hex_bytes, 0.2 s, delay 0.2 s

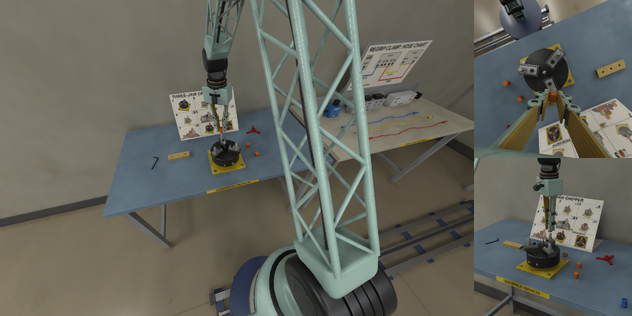R -89 548 722, 0 100 0, -97 0 26, 22. Camera 745, 0 74 67, 100 0 0

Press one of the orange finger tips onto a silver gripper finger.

801802804800800800FE3
